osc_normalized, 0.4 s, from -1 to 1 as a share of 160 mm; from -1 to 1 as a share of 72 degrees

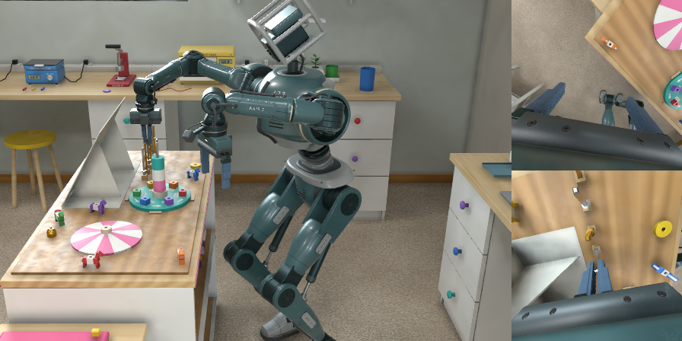R 426 -375 123, 0 0 -100, -88 48 0, 6. L 500 344 255, 0 0 -100, 0 -100 0, 110. Base. Camera 1171 1700 887, -47 -80 -38, -86 51 0

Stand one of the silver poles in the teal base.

[-0.040, 0.176, 0.192, 0.007, 0.004, 0.052, 1.00, 0.000, 0.000, 0.000, 0.000, 0.000, 0.000, -1.00, 0.000, 0.000, 0.000]
